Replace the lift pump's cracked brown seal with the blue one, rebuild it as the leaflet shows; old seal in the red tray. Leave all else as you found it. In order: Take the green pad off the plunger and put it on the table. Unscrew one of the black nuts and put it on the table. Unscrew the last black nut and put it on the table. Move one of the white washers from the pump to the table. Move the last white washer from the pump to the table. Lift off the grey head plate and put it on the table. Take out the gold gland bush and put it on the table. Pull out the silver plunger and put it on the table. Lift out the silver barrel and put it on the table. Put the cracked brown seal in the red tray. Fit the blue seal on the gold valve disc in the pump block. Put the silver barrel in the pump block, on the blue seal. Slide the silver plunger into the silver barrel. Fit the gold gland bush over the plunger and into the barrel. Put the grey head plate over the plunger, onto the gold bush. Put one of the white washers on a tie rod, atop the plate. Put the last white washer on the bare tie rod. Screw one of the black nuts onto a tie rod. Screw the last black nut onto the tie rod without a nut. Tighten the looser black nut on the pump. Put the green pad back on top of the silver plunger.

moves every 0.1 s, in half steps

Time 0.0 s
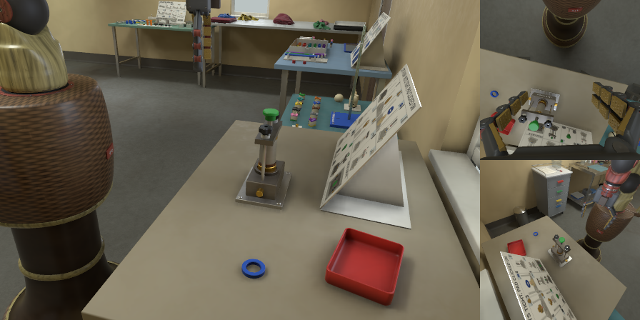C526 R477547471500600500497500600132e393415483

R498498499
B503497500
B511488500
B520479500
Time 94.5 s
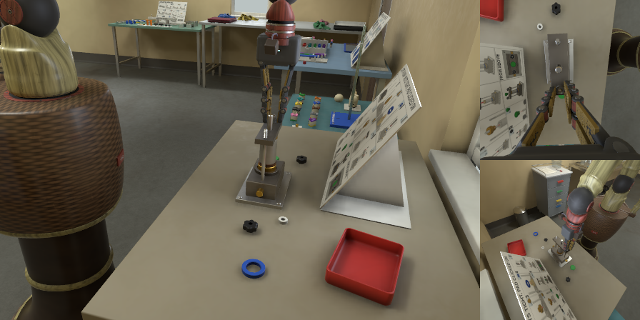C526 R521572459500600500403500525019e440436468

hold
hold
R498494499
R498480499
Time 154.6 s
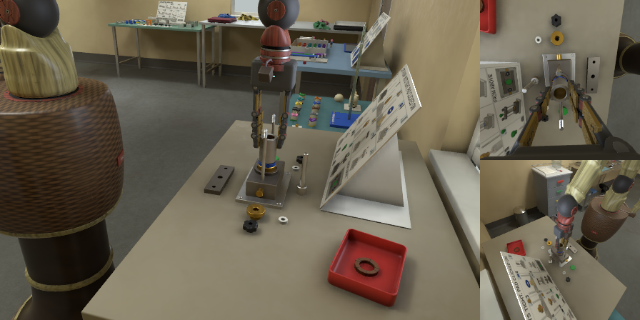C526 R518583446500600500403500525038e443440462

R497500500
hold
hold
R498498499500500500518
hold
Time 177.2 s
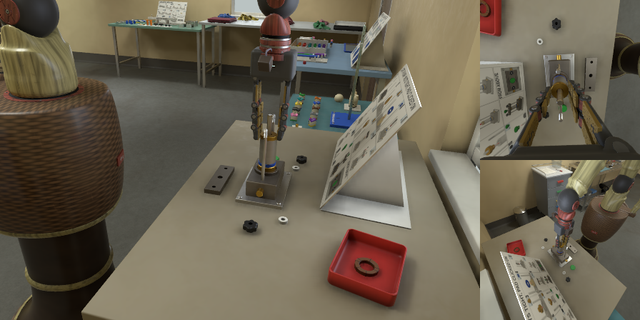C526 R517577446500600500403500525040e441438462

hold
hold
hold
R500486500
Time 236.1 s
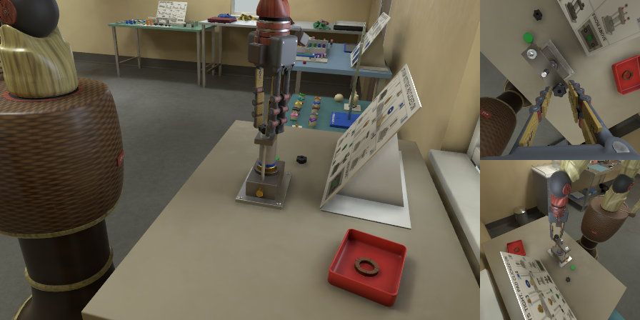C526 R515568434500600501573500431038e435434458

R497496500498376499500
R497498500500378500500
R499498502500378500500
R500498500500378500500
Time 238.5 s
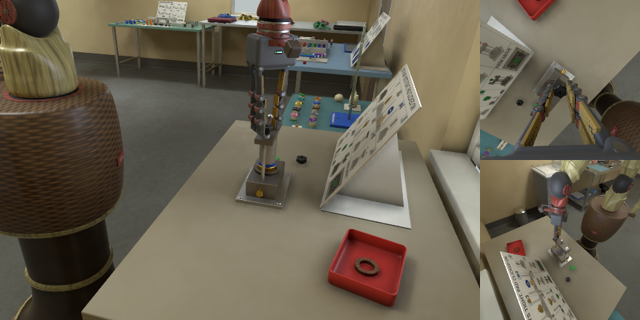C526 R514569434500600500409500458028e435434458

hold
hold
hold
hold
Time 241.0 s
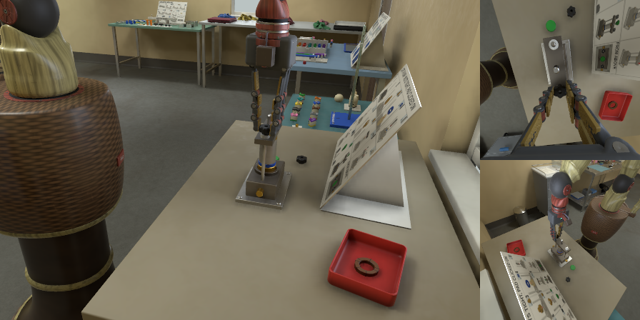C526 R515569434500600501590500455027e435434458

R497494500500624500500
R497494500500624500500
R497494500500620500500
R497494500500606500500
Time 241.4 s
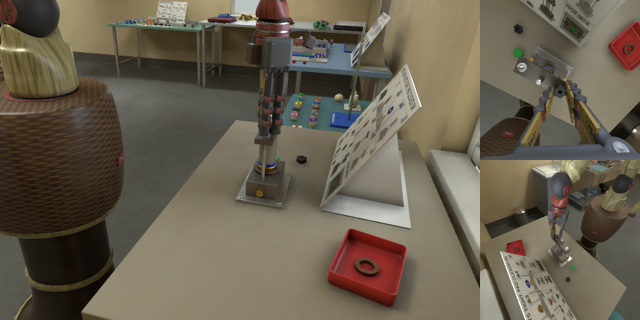C526 R515569434501600500523500403027e435434458

R497494500500588500515
R497494500500552500511
hold
hold
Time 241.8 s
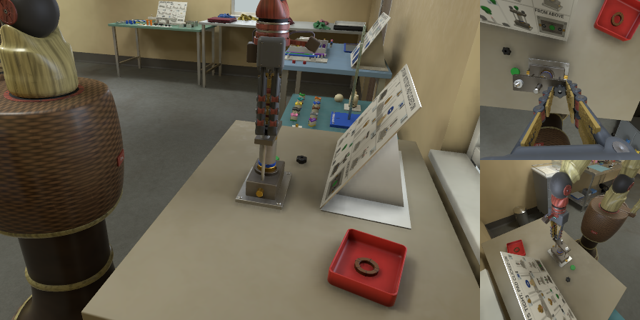C526 R515569434501600500491500400029e435434458

R497494500500500500500
hold
R499500502500492500500
R499498502500452500500
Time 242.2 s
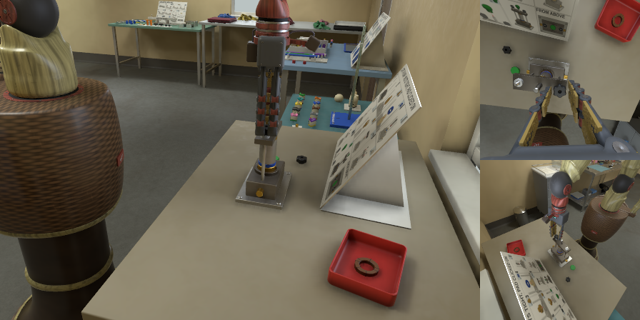C526 R515569434501600500497500400038e435434458

R497496500500406500500
R497496500500384500500
R497496500500380500500
R497496500500380500500
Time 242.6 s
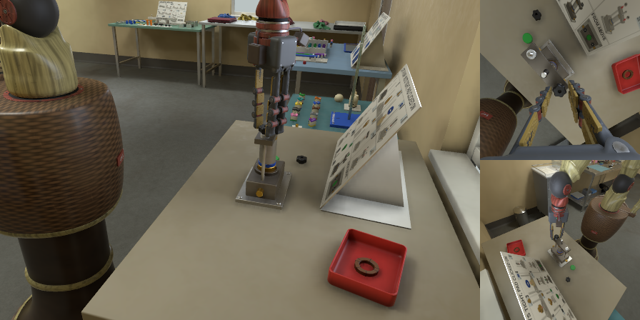C526 R515568434500600500572500430038e435434458

R499496502500378500500
R497496500500378500500
R497496500500380500500
R497496500500380500500
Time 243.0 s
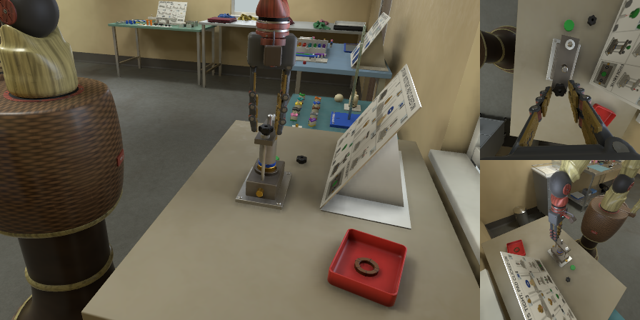C526 R515568434500600500599500511038e435434458

R497498500500380500500
R497498500500380500500
R497496500500380500500
R499496502498378499500
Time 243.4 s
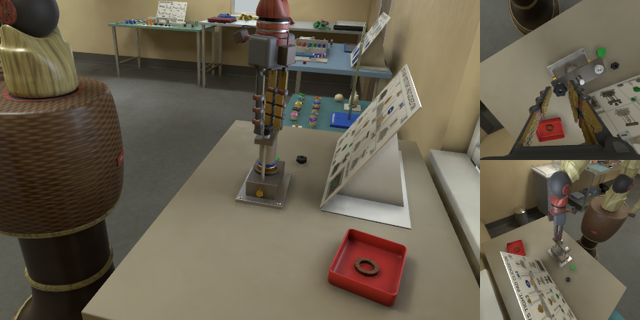C526 R515568434500600500555500584038e435434458

R499496502498378499500
R496498502500380500500
R497498500500380500500
R497498500500380500500
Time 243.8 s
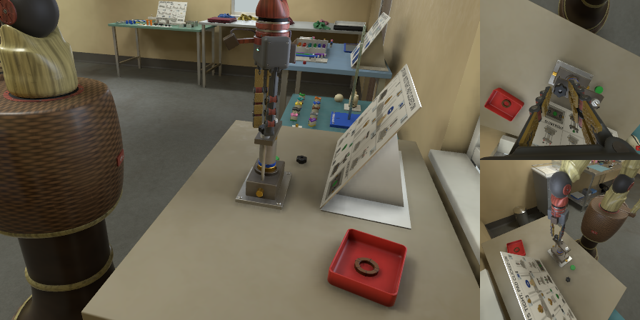C526 R515569434500600500470500595038e435434458

R499496502500384500500
R499496502500404500500
R499496502498430499481
R499498502498462499500
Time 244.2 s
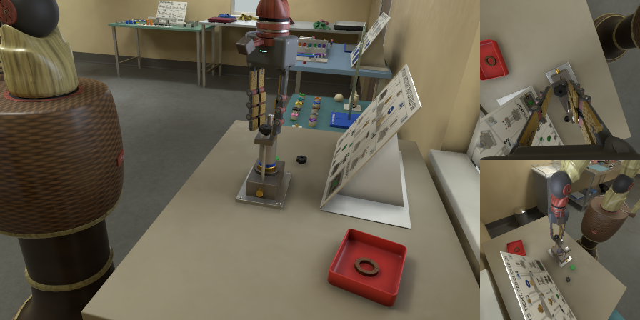C526 R515568434500600500420500559038e435434458

R497498500500486500500
R497496500
hold
hold
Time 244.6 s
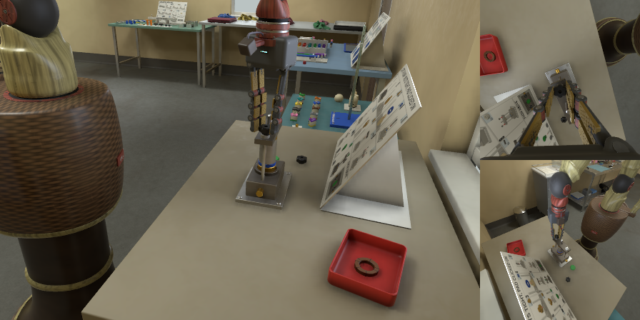C526 R514569434500600500418500557027e435434458

hold
hold
R499496502500508500500
R500496500500548500500
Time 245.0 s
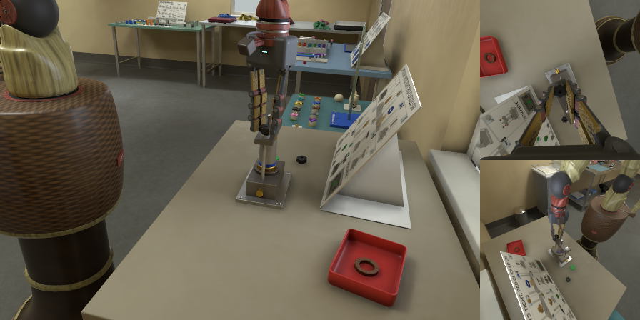C526 R514569434500600500421500562027e435434458

R500496500500590500500
R500496500498612499500
R500498500500616500500
R500498500500618500500
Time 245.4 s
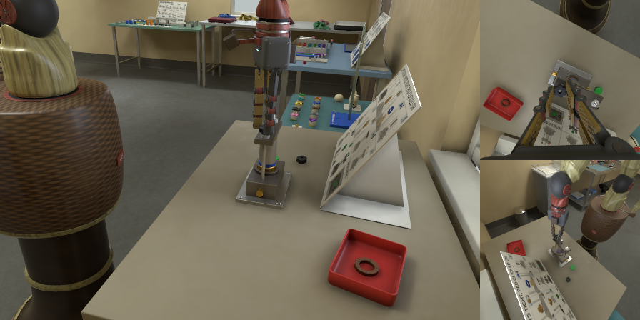C526 R515569435500600500489500599027e435434458

R500496500500618500500
R498496499500618500500
R500496500500618500500
R500496500500618500500
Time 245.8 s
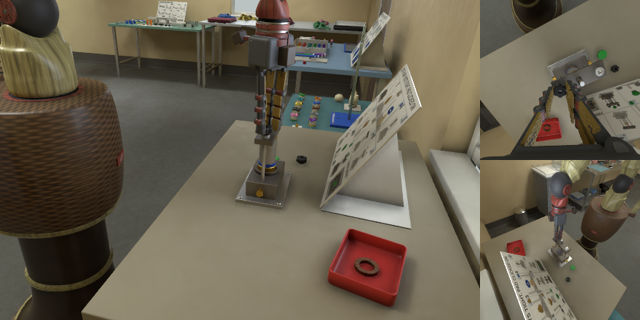C526 R515569434500600500568500573027e435434458

R500496500500616500500
R500498500500616500500
R500498500500618500500
R500498500500618500500
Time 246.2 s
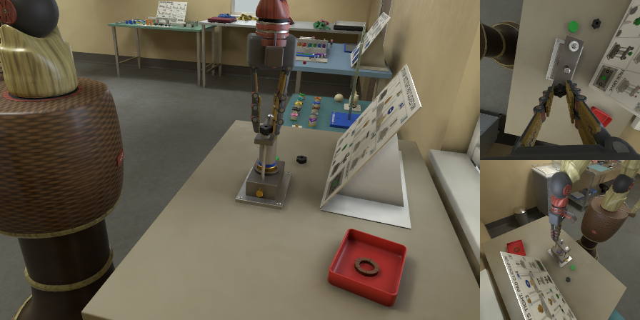C526 R515569434500600500600500498027e435434458

R498498499500614500500
R498496499500594500500
R498496499500568500500
R498496499500538500500
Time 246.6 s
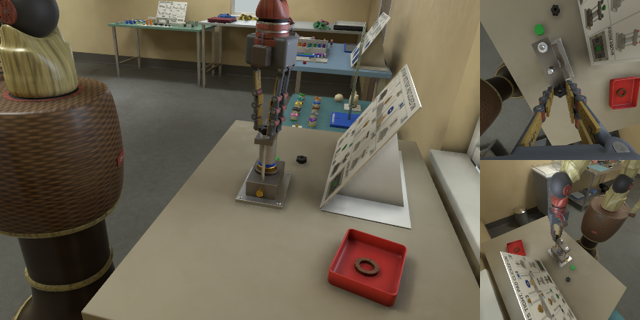C526 R515569434500600501581500441027e435434458

hold
hold
hold
R498496499500500500515
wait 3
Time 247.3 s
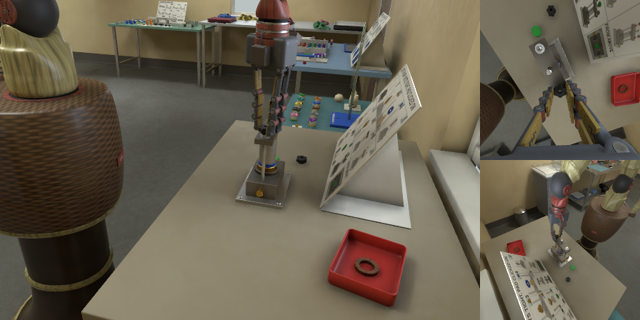C526 R515569434500600501579500439028e435434458

hold
hold
R497498500
hold
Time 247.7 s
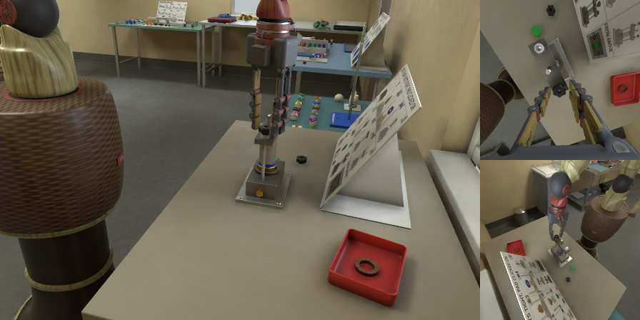C526 R515569433500600501579500439042e435434458

R499488502
R499474502500498500500
R508462506500490500500
R519456515500474500500
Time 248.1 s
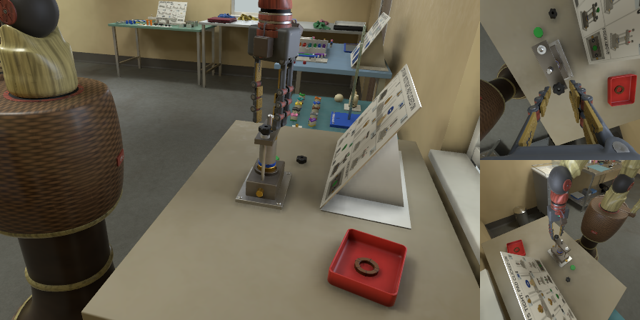C526 R516564434500600501582500443042e434433459

R540464531500454500500
R559478548500434500500
R566500561500418500500
R566516569500406500500
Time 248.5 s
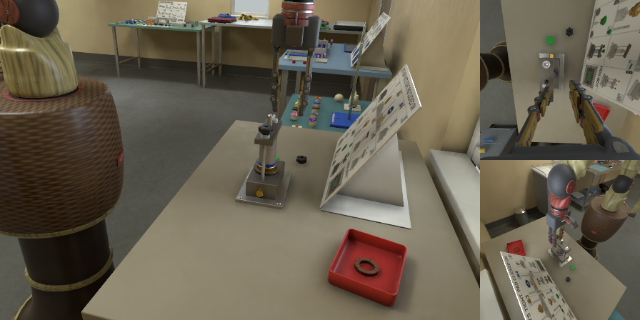C526 R529561445499600500600501491042e440435462

R558534573500398500500
R552546570501394498500
R544556567501394498500
R536562561501394498500
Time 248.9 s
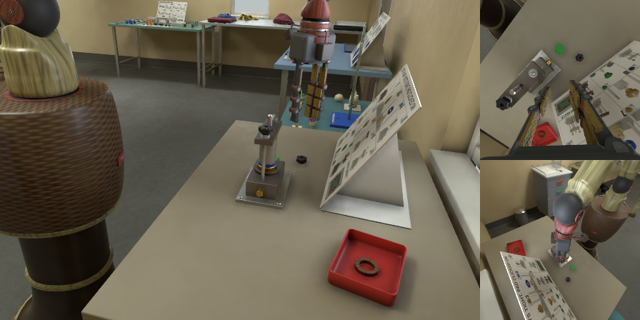C526 R540572460499600500578501563042e451444468

R528568562501394498500
R523572566502394497500
R515576565502398497500
R509578560501406498500
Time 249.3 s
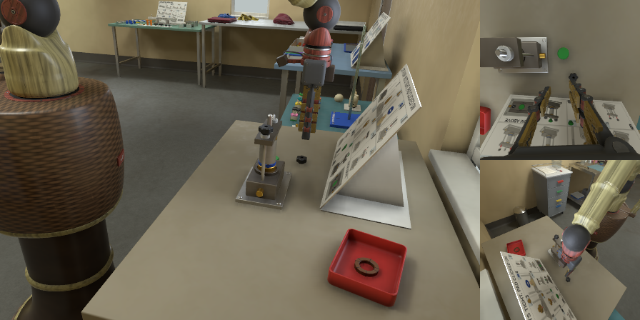C526 R545588473499600500513500599042e460453474

R504574554501422498500
R503562545500440497500
R499548534501458498500
R498532522501472498500
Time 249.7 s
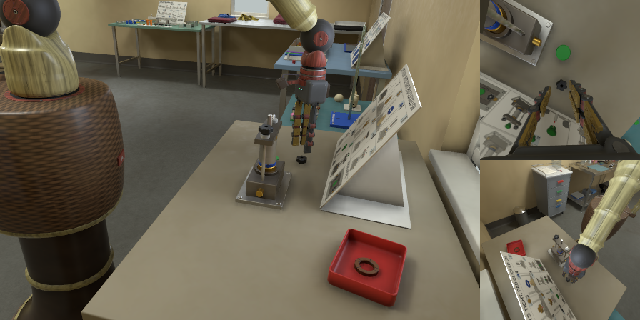C526 R546601483499600499473500596042e465462479

R500518510501484498500
R499506502
hold
hold
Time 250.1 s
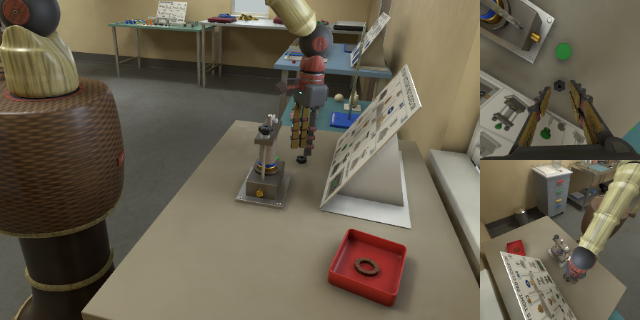C526 R546603483500600500468500595042e466464480

hold
hold
hold
R498496496
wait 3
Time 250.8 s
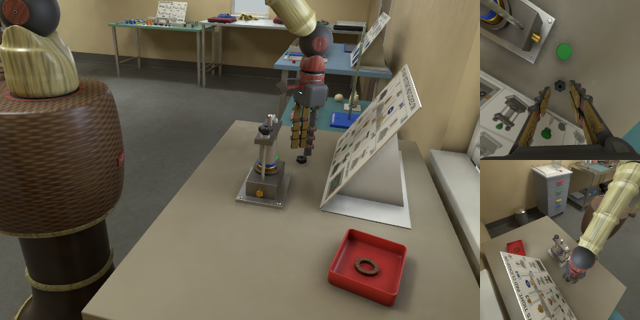C526 R546603483500600500468500595042e466464480

R500510497
R500522497
R497524498
R497516498
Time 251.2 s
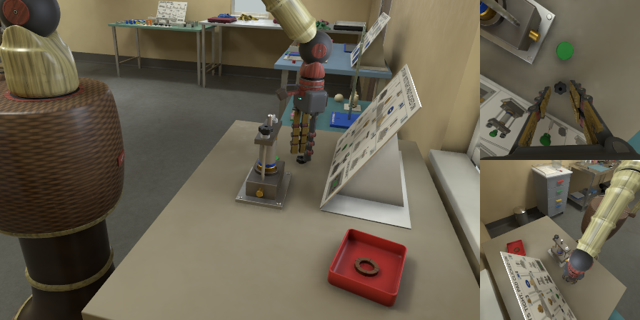C526 R546607483499600500468500595042e467466480

R497510498
R497508498
R498506499
R500506497500500500477
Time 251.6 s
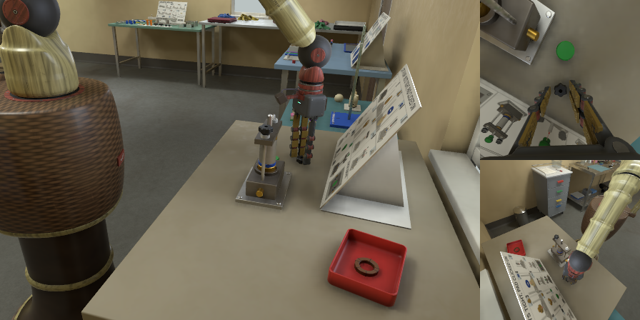C526 R546609483500600500468500595042e468468480

hold
hold
hold
hold
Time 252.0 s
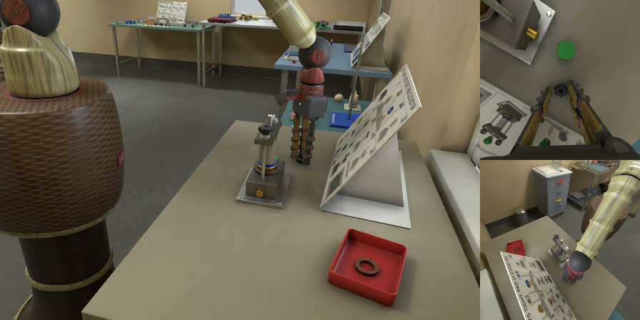C526 R546610483500600500468500595031e468468480

hold
hold
hold
hold
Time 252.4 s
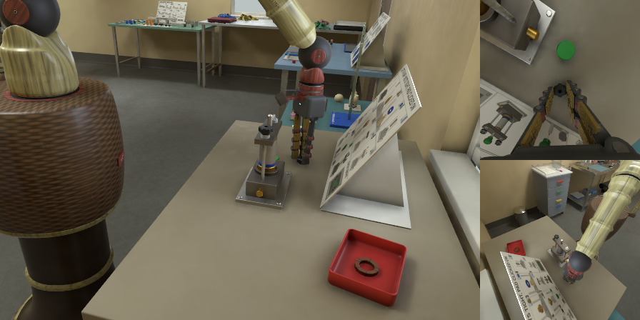C526 R546610483500600500468500595027e468468480

hold
hold
R497486498501498498500
R495472496501492498500
R489452491500472500500
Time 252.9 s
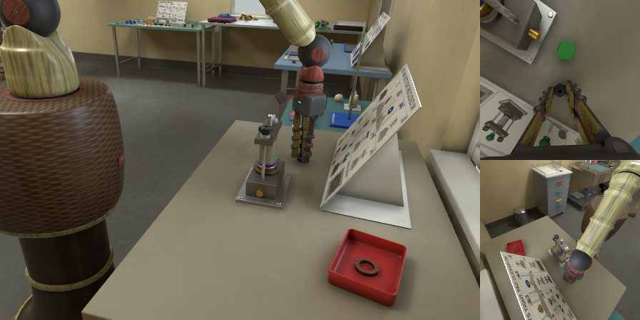C526 R546608482500600500466500594027e467466479

R480436487499448502500
R472420484500422500500
R466412481500404500500
R467412477499396502500
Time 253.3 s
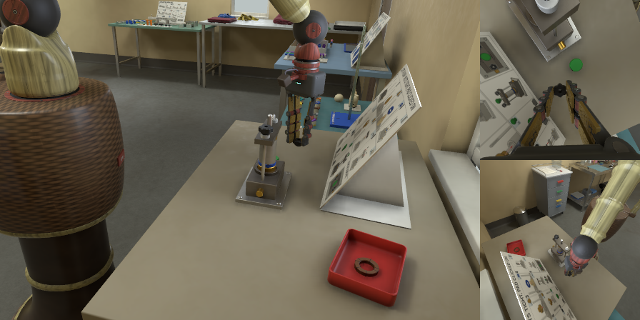C526 R541593480501600500424501564027e459454478

R470418474499392502500
R472426474500392503500
R474430472500392503500
R473432466499392502500
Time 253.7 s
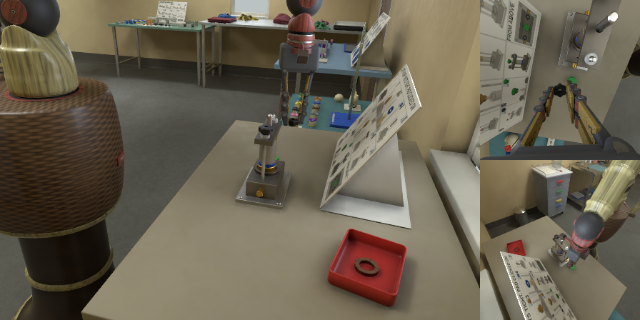C526 R534577474501600500400501491027e450444475

R469430461499392502500
R462432458500396500500
R456438456500400500500
R453458453499414502500
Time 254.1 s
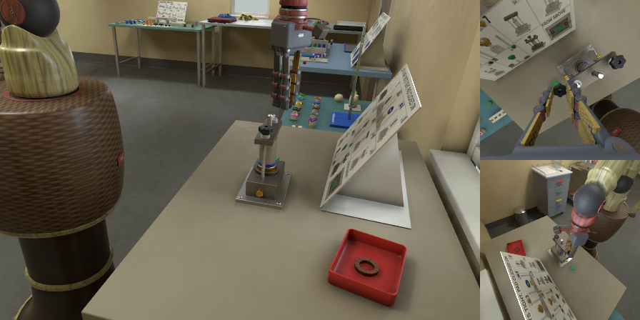C526 R527563465501600500434501425027e440435472

R457478454499434502500
R469500465499456502500
R480510477499472502500
R489508489499486502500
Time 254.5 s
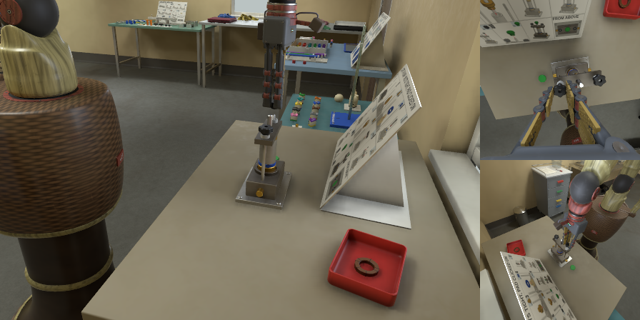C526 R520562458500600500465500406027e435432469

hold
hold
hold
hold
